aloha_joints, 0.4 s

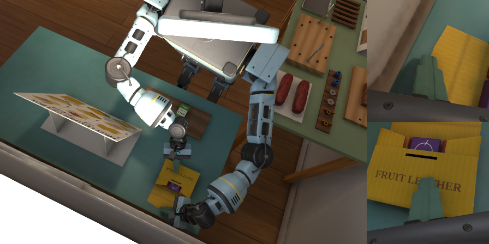R joints 119 -4 -104 87 -131 59 76, 539 169 49, 54 35 -77, 52 -85 -2, 0. L joints 95 32 -59 55 -82 64 -60, 701 217 23, 27 -62 -74, -93 -37 -2, 0. Torso joints 354. Base. Camera 730 220 1069, -36 -13 -93, -54 84 9
[1.656, 0.564, -1.037, 0.957, -1.426, 1.122, -1.049, 0.00, 2.069, -0.067, -1.821, 1.511, -2.285, 1.028, 1.323, 0.00, 0.354, 0.000, 0.000, 0.000]

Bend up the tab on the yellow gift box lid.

[1.711, 0.531, -1.053, 0.887, -1.431, 1.207, -1.175, 0.20, 2.053, -0.076, -1.836, 1.484, -2.276, 1.022, 1.311, 0.00, 0.353, 0.000, 0.000, 0.000]
